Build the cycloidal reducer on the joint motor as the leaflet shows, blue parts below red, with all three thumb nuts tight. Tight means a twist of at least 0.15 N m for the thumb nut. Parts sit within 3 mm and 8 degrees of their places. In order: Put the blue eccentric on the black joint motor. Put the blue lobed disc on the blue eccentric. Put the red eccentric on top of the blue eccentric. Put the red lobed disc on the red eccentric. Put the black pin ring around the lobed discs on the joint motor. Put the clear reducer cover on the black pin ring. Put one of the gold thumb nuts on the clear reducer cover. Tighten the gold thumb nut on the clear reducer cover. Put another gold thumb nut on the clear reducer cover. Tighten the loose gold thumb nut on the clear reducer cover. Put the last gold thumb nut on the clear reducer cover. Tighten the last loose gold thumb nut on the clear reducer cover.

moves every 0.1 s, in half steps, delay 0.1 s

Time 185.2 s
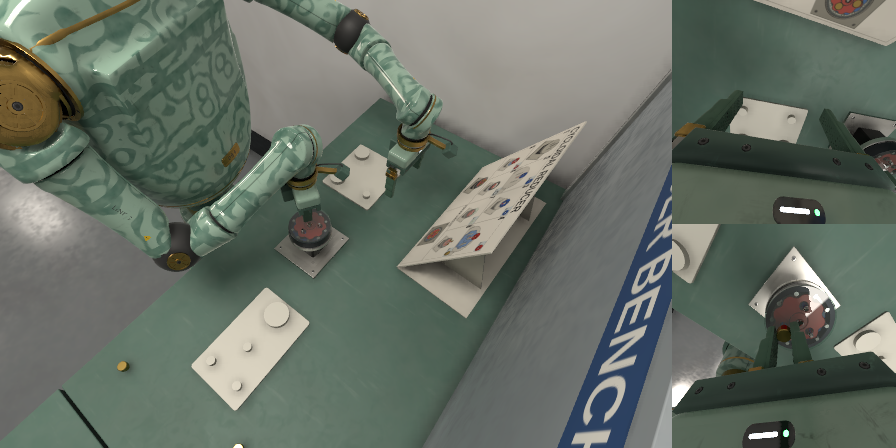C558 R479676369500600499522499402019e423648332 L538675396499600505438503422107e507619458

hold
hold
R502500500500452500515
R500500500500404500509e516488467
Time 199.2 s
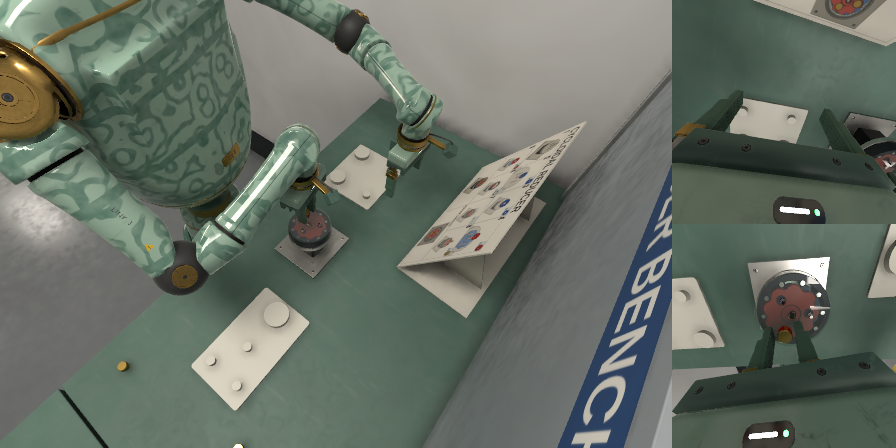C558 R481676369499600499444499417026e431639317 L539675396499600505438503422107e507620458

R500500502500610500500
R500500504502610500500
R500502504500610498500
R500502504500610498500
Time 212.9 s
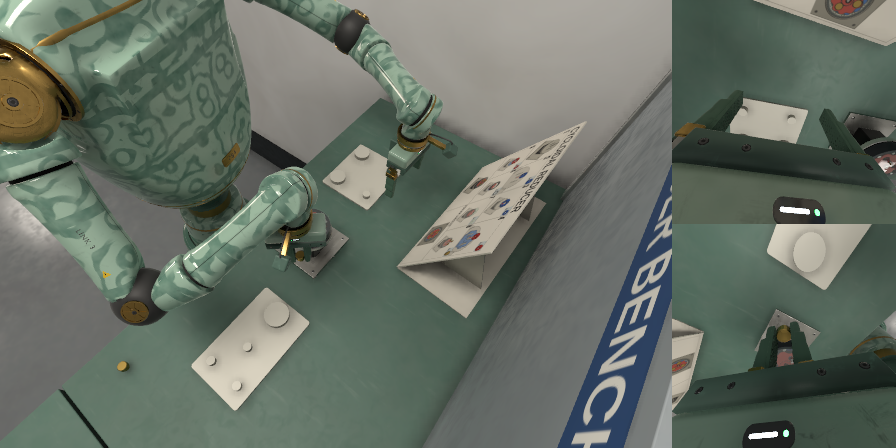C558 R482669342499600499402499482019e425637306 L539675396499600505438503422107e507620458

R532484594502436500500
R527494582502444500500
R517514553500464500500
R508530525500484498500
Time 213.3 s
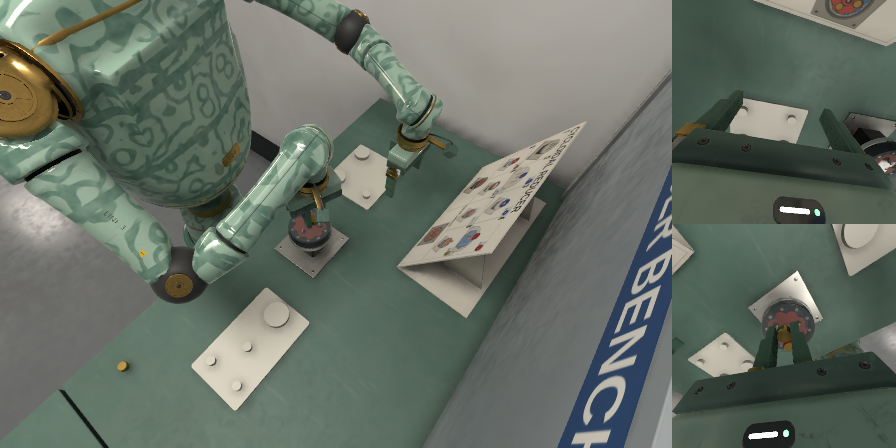C558 R487667360499600500416499445019e435635313 L539675396499600505438503422107e507620458

R504530506
R502520500502498500500e487516515
R500512500e489512513
R498508500e491510511
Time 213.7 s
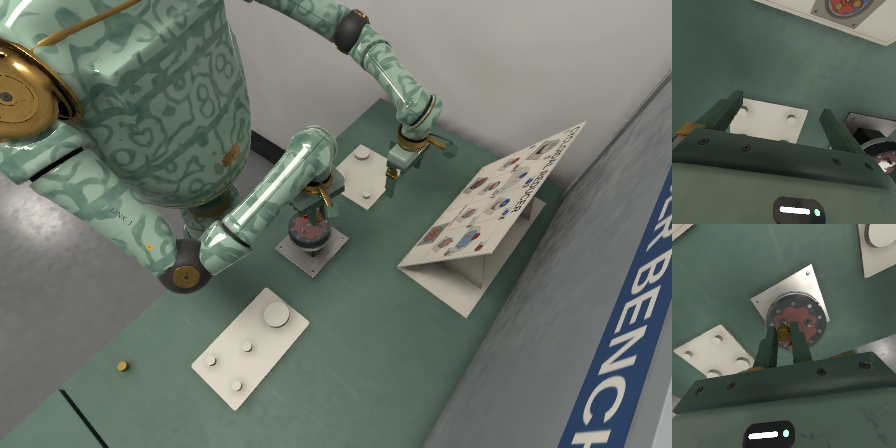C558 R489672363499600500421499439019e434638317 L538675396499600505438503422107e507620458

hold
hold
R500500500
hold
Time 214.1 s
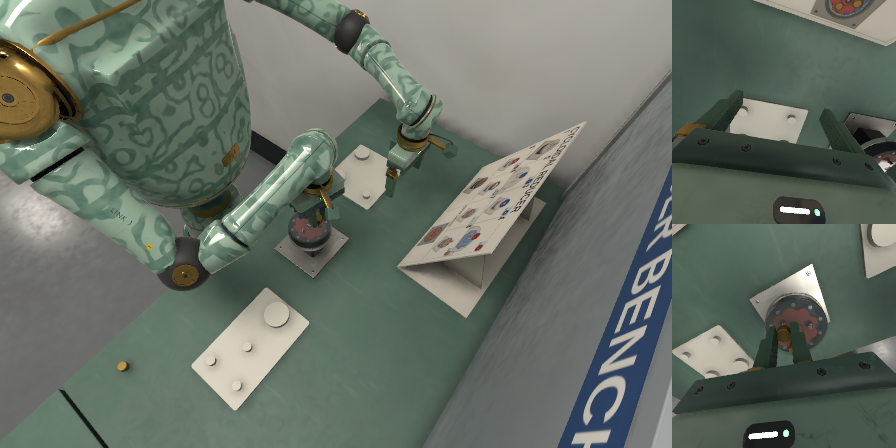C558 R489673363499600500421499439019e433639318 L539675396499600505438503421107e507620458

hold
R500504500
R500508500
R500508500
R500506500498500498500
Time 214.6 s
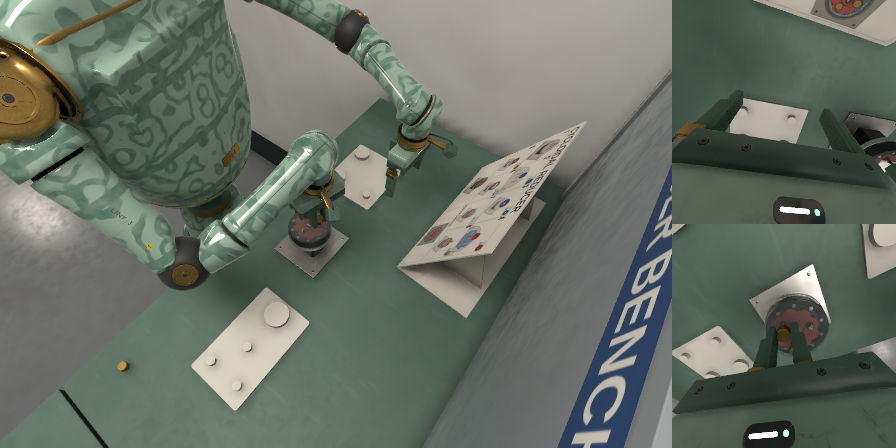C558 R489674363499600500421499439019e432639319 L539675396499600505438503422107e507620458

R500506500
R498506500
R498506500
R500508500
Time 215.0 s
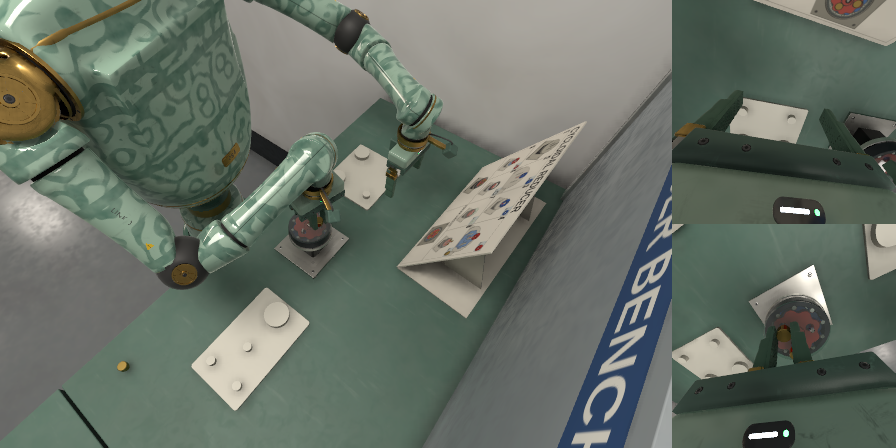C558 R489676363499600500421499439019e432640320 L539675396499600505438503422107e507620458

R500500500
hold
hold
hold
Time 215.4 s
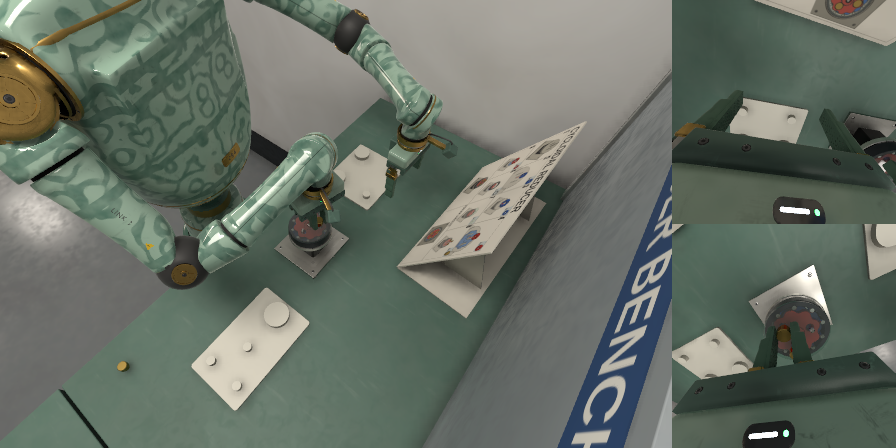C558 R489676363499600500421499439019e432640320 L539675396499600505438503422107e507620458

hold
hold
R500500500500546500500
R500500500500592500500
R500500500500612500500
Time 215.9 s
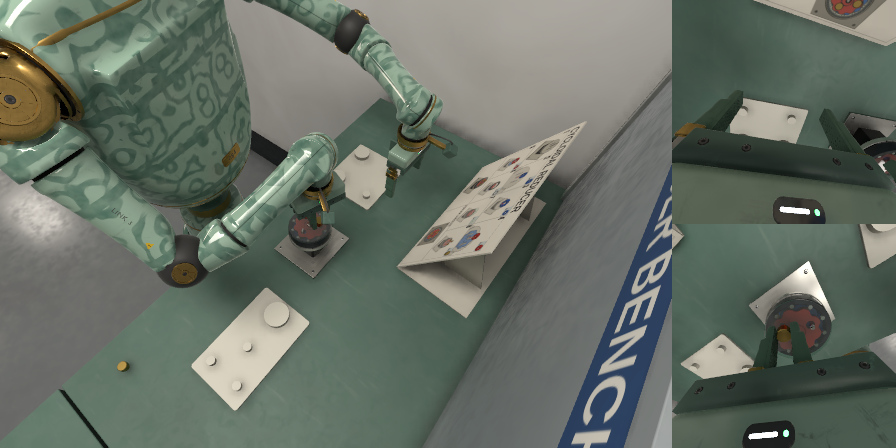C558 R489676362499600500406499467019e430642322 L539675396499600505438503421107e507620458

R500500502500614498500
R502500502500614498500
R502500502502614498500
R502500500502614498500
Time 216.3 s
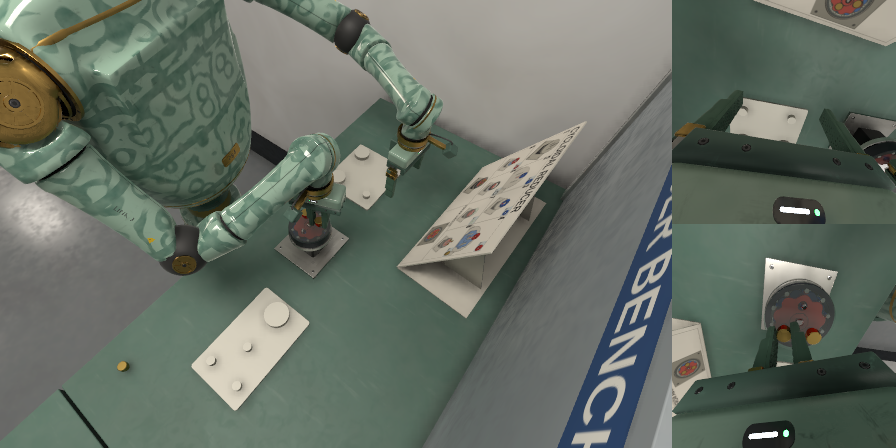C558 R489676361499600500407499537019e428645328 L539675396499600505438503422107e507620458

R500500500500614498500
R502500500500614498500
R502500500500614498500e490508533
R502500500500612498500e495504518
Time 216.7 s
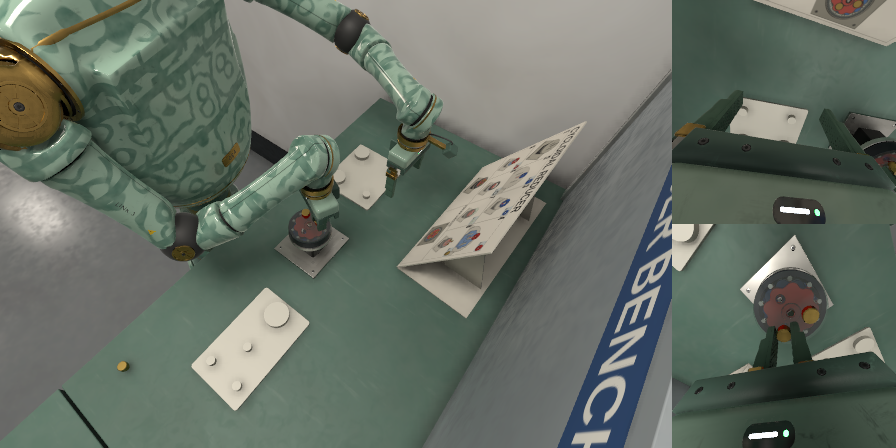C558 R488676359500600501474499597019e425648338 L538675396499600505438503422107e507620458

R502500500500612500500e497502508
R502500500500614500500e500500506
R502500500500614500500e500500506
R502500500500614500500e500500504
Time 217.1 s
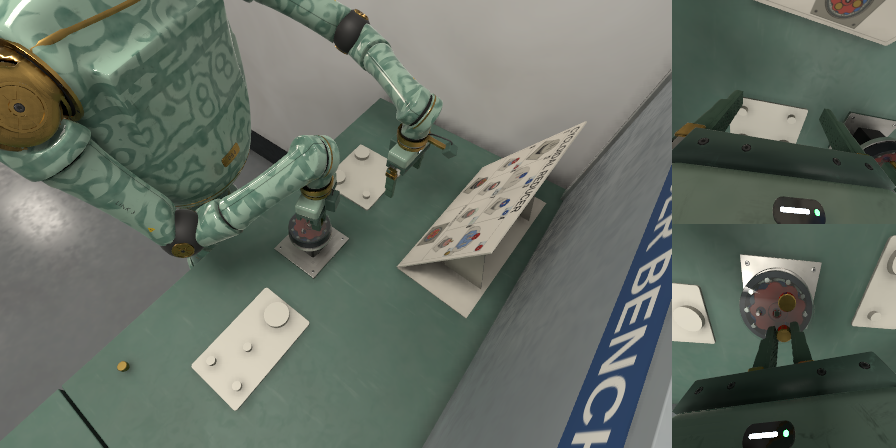C558 R487676359500600501545499589019e425648339 L538675396499600505438503422107e507620458

R502500500498612500500e500500502
R502500500498612500500e500500500
R502500500500612500500e500500498
R500500500500614500500e500500498
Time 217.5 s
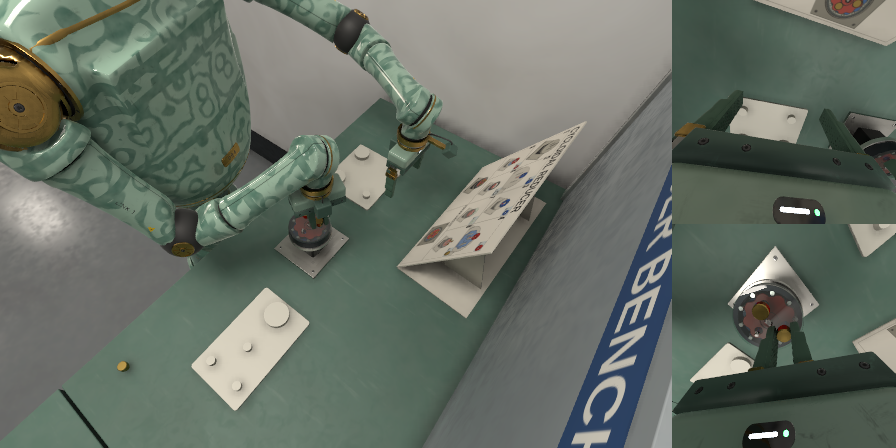C558 R486676360501600500596500528019e424648339 L538675396499600505438503422107e507619458

R500500500500614500500e500500500
R500500500500614500500e500500500
R500500500500612500500e500500498
R500500500500612500500e500500500
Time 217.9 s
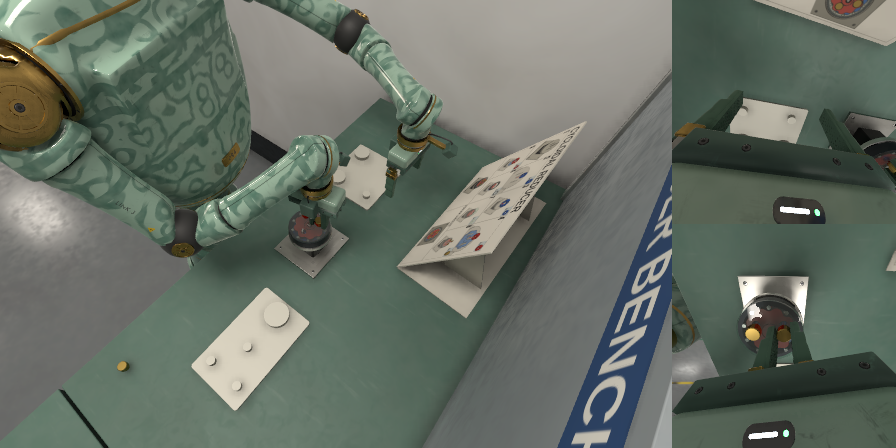C558 R486676362500600499586499449019e424648339 L538675396499600505438503422107e507620458

R500500500500614500500e500500502
R500500500500614500500e500500502
R500500500500598500514e502500498
R500500500500518500509
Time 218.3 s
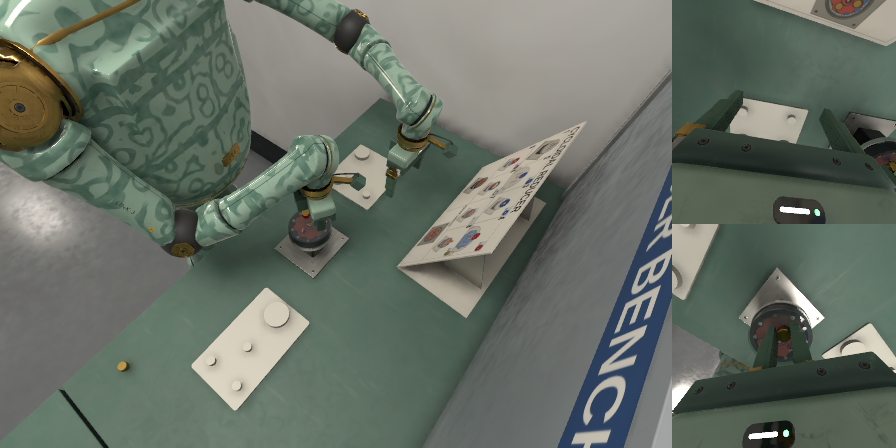C558 R487676363500600499522499402019e424648339 L538675396499600505438503422107e507620458

R500500500500434500500e512492463
R500500502500388500500
R500500500500378500500
R500500500500378500500e517482455
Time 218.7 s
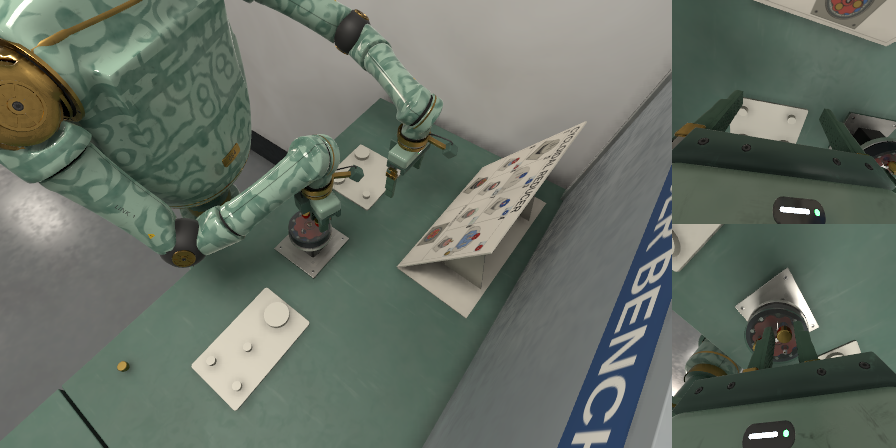C558 R486676362500600499563499422028e426647333 L539675396499600505438503421107e507620458

R500498500500380500500
R500498500500382500500
R498500500500382500500
R498500500500380500500e507490480
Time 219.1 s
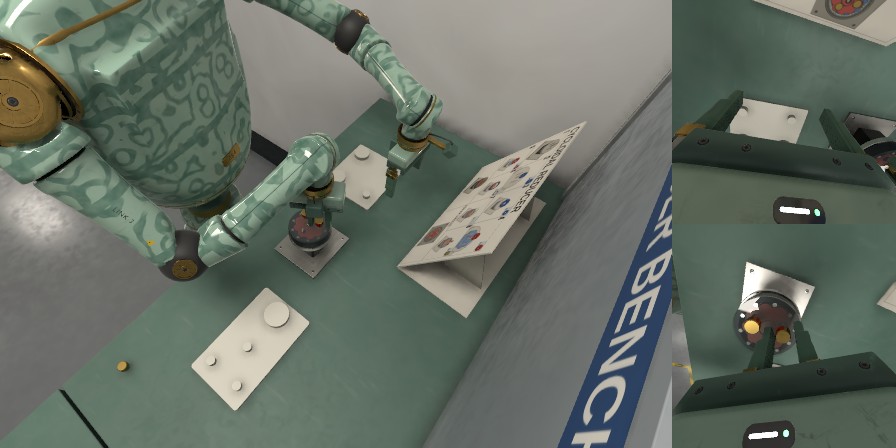C558 R486676361501600499600499498028e430643324 L539675396499600505438503422107e507620458

R500498500502380502500e502496496
R500498500500380502500e500500502
R500498500500380500500e500500500
R498500500500380498500e498500498
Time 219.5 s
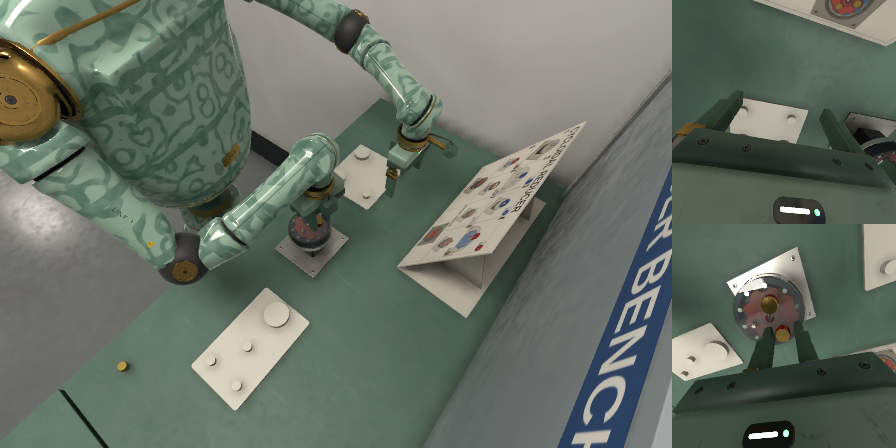C558 R487676359500600500565500576028e431641322 L539675396499600505438503422107e507619458

R498500500500380500500e498500496
R498500500500378500500e498502500
R500498500500380500500e498502502
R500498500500380500500e500500502
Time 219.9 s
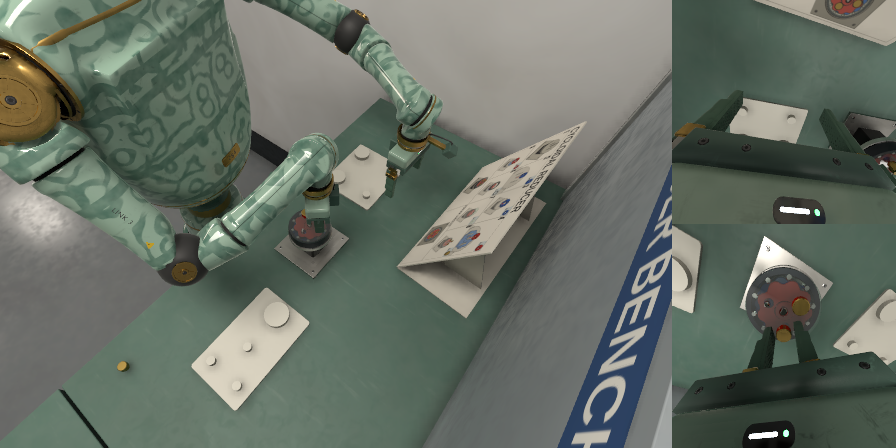C558 R488676359500600500484500599028e431641322 L538675396499600505438503422107e507620458

R500500500500380500500e500500500
R500500500500380500500e500500498
R500500500500380500500e500500500
R498498502500380502500e500500502
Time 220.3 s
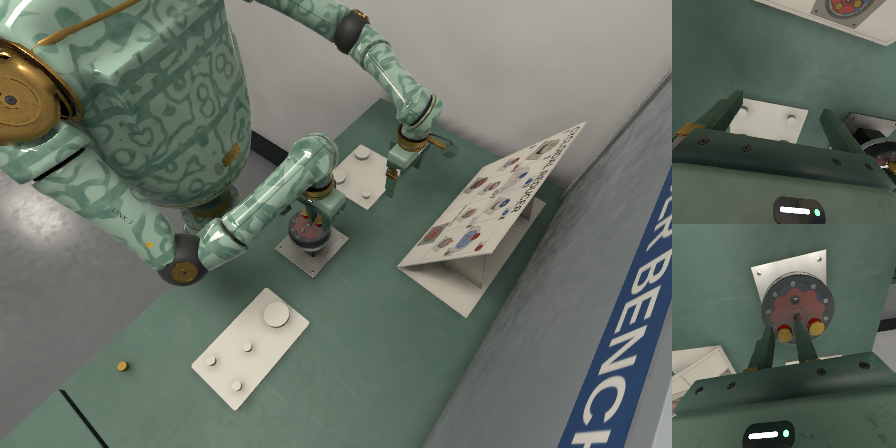C558 R490676360500600500414500550028e431641322 L539675396499600505438503422107e507620458

R498498502500380502500e500500502
R500500500500380500500e500500498
R500500500500380500500e502498494
R500500500500380500500
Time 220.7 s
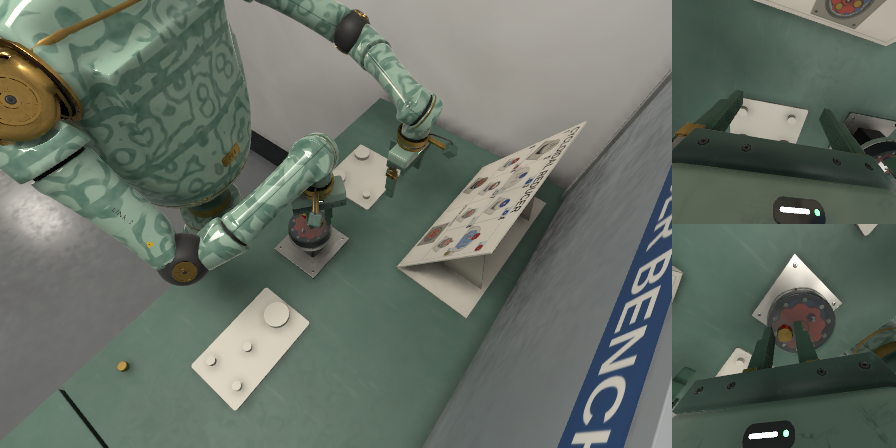C558 R490676362499600500406499466028e431641322 L538675396499600505438503422107e507620458

R500498500500396500484
R500498500500476500500
R502498502502564500500
R502498502500612500500
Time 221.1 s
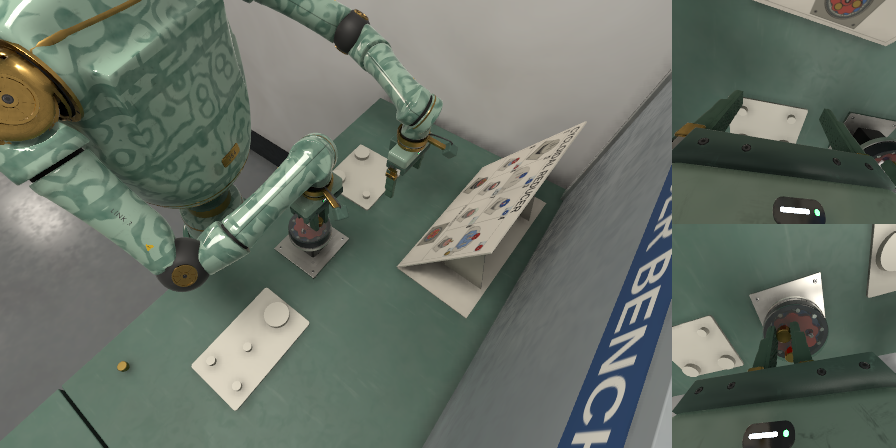C558 R489676363499600499428499430019e432639318 L538675395499600505438503422107e507620458

R500498500500624500500
R500498502500624498490
R500498502500624498500
R502498502500624498500
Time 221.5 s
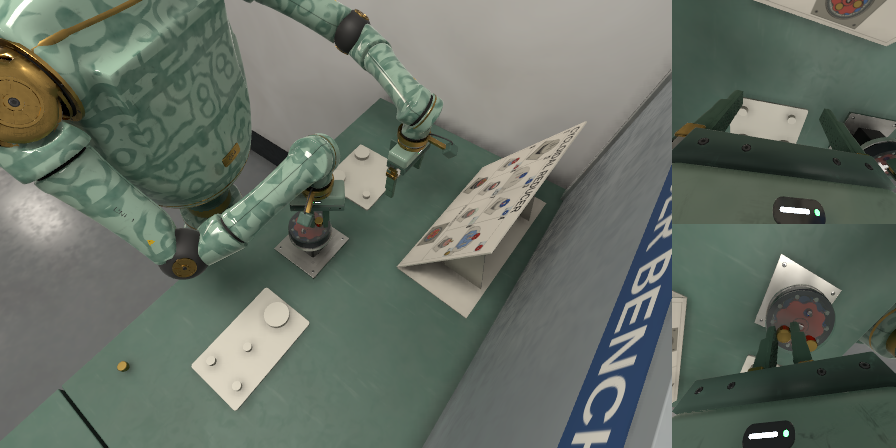C558 R489676361499600500400499509019e429644326 L539675396499600505438503421107e507620458

R502498502500624498500
R502498502500624498500
R502498502500624498500
R502498502500622498500e485510539
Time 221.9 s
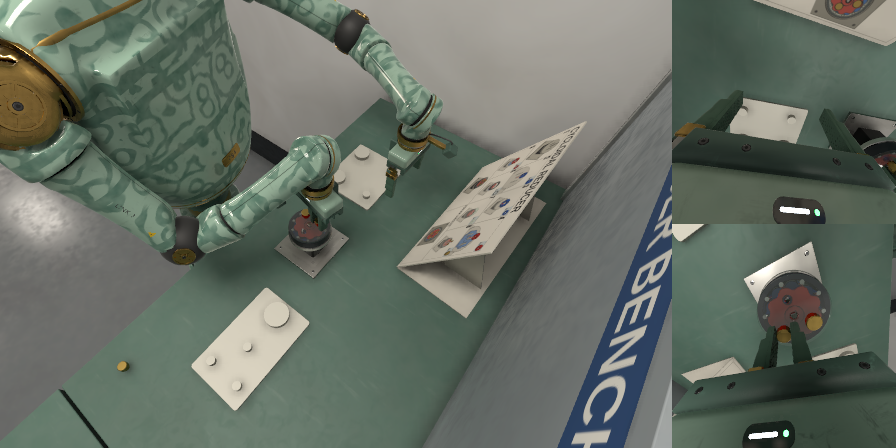C558 R489676360499600500444499583019e426647334 L539675396499600505438503422107e507620458

R500498500500622498500e491504521
R500498500500624498500e496502508
R500498500498624498500e500500500
R502498500498622498500e502500498
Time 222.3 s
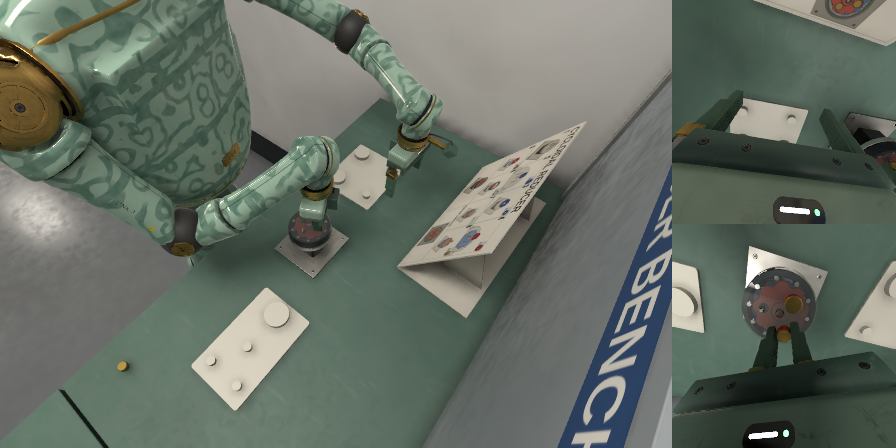C558 R487676359500600501529499596019e424648339 L539675396499600505438503422107e507619458

R502498500500620500500e502500498
R500498500500620500500e502498498
R500498500500620500500e500498498
R500498500500620500500e502500500
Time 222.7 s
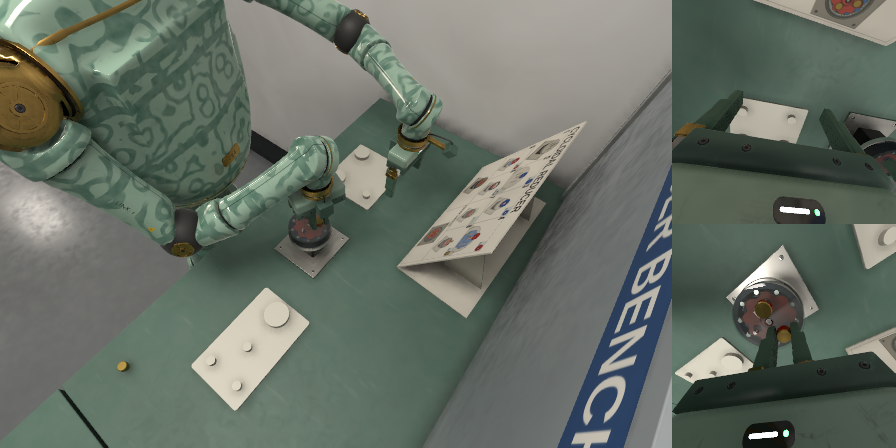C558 R486676360501600500592499539019e424648339 L539675396499600505438503421107e507620458

R502498500500620500500e502500502
R500498500500620500500e502500502
R500498500500620500500e502498502
R500498500500622500500e502498498
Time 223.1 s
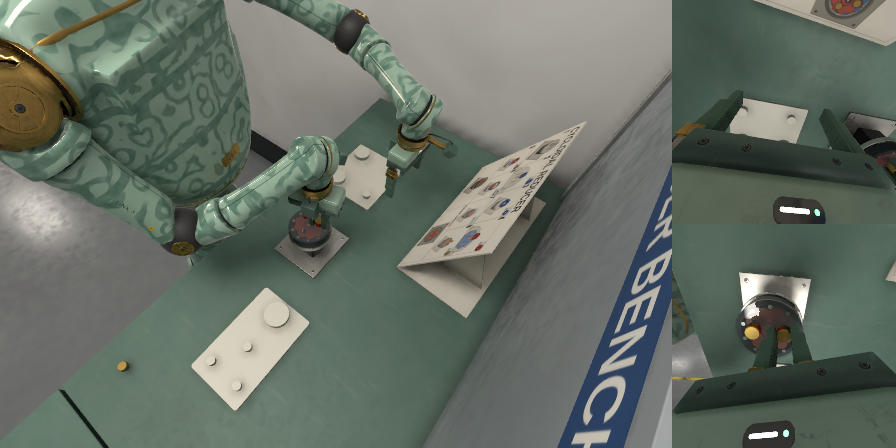C558 R486676362500600499589499454019e424648340 L538675396499600505438503422107e507620458

R500498500500620500500e502498500
R500498500500622500500e502500500
R500498502500614500500e502500500
R500498502500572500500
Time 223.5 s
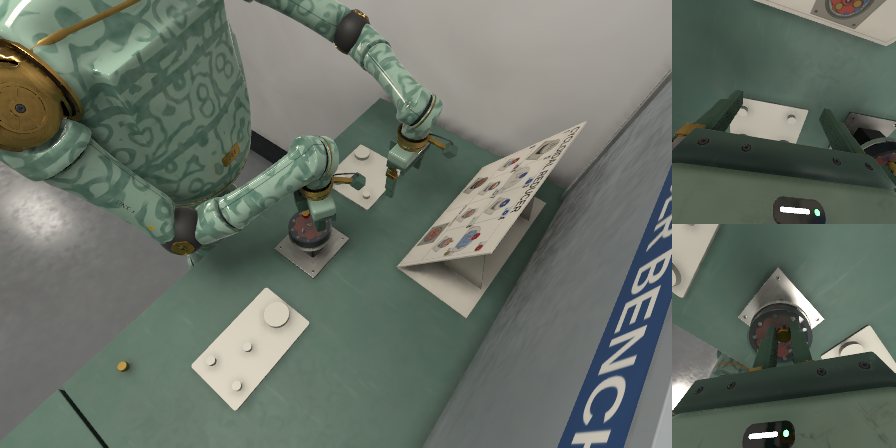C558 R487676363500600499522499402019e424648340 L538675396499600505438503422107e507620458

R500498502500528500500
hold
hold
R500498502500452500514e510494475
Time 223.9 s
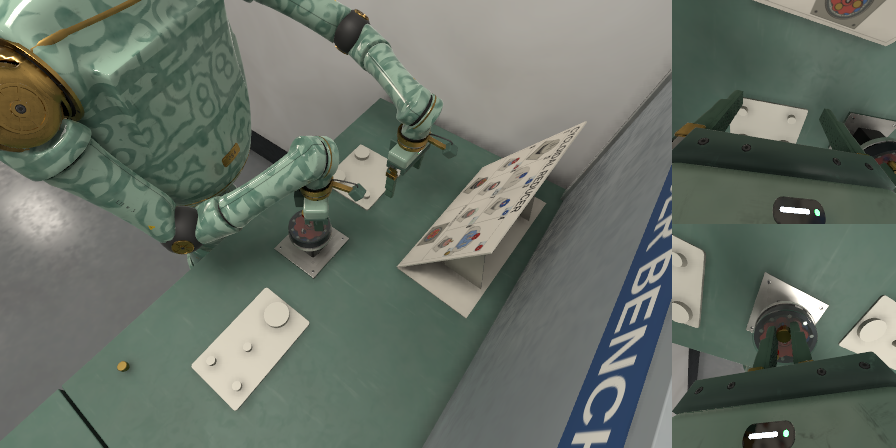C558 R487676363500600499500499400019e424648341 L539675396499600505438503422107e507620458

R502498502500406500509
R500500500500386500500
R498500500500384500500e515486453
R498500500500384500500
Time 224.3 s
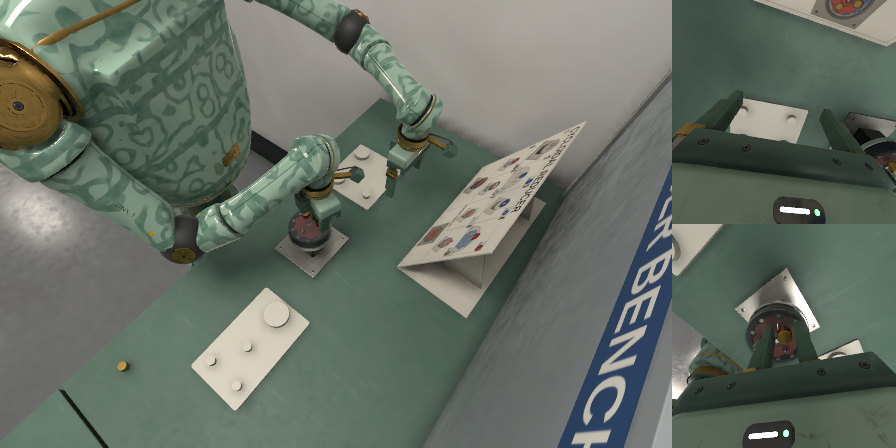C558 R486676363500600499560499420028e426647335 L539675396499600505438503421107e507620458

R498498498500386500500
R498498498500386502500
R500498500500386500500e519480457
R500500500500388500500e512486473
